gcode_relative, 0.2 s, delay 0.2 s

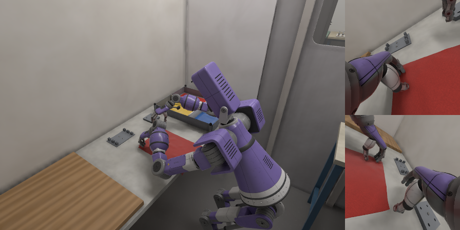R 685 -123 868, 12 18 -98, 57 79 22, 69, tips 15 5 124, 21 89 125, 4 89 125, -13 89 122. L 622 85 821, 3 0 -100, -97 -25 -3, 33, tips 15 -23 125, 21 -71 126, 4 -71 125, -13 -69 122. Base. Camera -216 894 1760, 52 -68 -52, -80 -59 -2

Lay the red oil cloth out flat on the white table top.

T1 G91 G1 X0.0 Y0.0 Z0.0 A0.0 B0.0 C0.0 S69.7
T2 G91 G1 X0.6 Y0.0 Z-3.0 A0.0 B0.0 C0.0 S69.9
